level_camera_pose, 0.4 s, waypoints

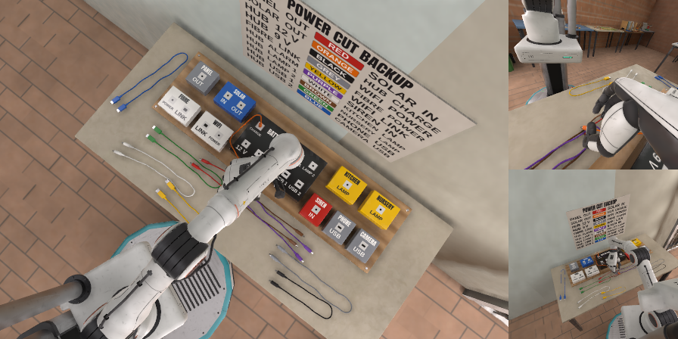R -49 1212 79, -2 91 -42, -100 0 5, 11, tips 24 44 154, 25 90 156, 9 62 105, -14 57 94, -30 55 84. Base. Camera 1277, 0 99 15, 100 0 0
R488803270498591458400500505011t500500500i500500500m500500500r500500500l500500500 B500500500

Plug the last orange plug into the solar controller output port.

R488810268500598479400500499013t500499501i500501500l500500499
